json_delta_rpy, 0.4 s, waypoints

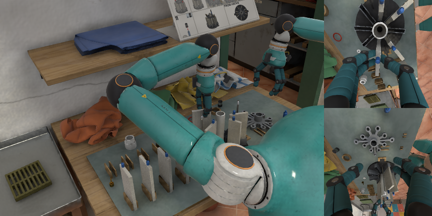R 428 -251 188, 0 26 -97, -100 0 0, 69, tips 0 -44 146, 12 42 147, -12 43 146. L 429 35 189, 3 0 -100, -92 38 -3, 4, tips 0 11 145, 12 -10 146, -12 -10 146. Base. Camera -257 574 753, 74 -41 -53, -51 -86 -6

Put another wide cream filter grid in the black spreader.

{"right": {"position": {"x": -0.2, "y": 0.0, "z": -0.3}, "rotation": {"roll": -0.1, "pitch": 0.0, "yaw": -0.1}, "thumb": {"thumb_x": 0.0, "thumb_y": -0.3, "thumb_z": 0.0}, "index": {"index_x": 0.0, "index_y": 0.6, "index_z": 0.0}}, "left": {"position": {"x": 0.3, "y": 0.1, "z": -4.4}, "rotation": {"roll": 0.0, "pitch": 0.0, "yaw": -0.5}, "grip": 0.00, "thumb": {"thumb_x": 0.0, "thumb_y": -23.3, "thumb_z": -12.3}, "index": {"index_x": 0.0, "index_y": 19.0, "index_z": -8.9}, "middle": {"middle_x": 0.0, "middle_y": 19.8, "middle_z": -9.8}}, "base": {"forward": 0.1, "left": 0.0, "turn_left": 0.0}}
